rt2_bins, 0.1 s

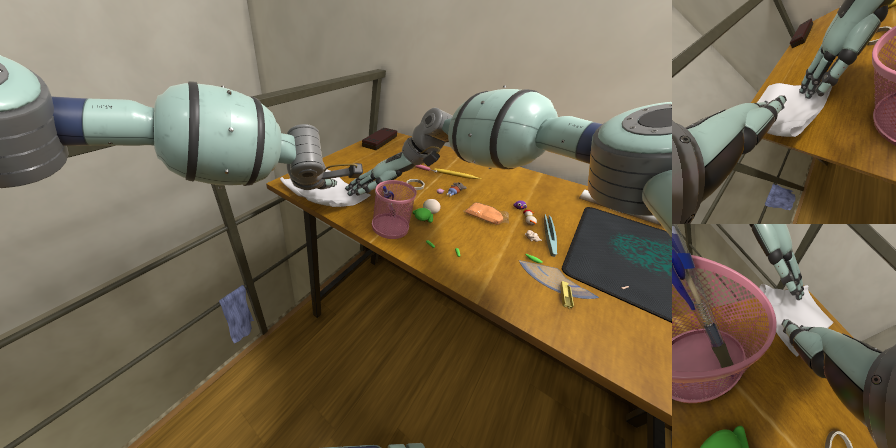R 695 -156 738, -3 -8 -100, 44 89 -9, 28, tips 55 104 74, 26 140 101, 4 155 100, -17 141 102. L 631 16 758, 1 0 -100, -100 -4 -1, 28, tips 55 -104 74, 26 -141 100, 4 -153 102, -17 -142 101. Camera 131 -4 1124, 78 -3 -63, -4 -100 0

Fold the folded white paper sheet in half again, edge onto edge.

0 128 128 128 128 128 128 183 128 128 128 128 128 128 128 128 128 128 128 128 128 128 128 128 128 128 180 128 128 128 128 128 128 128 128 128 128 128 128
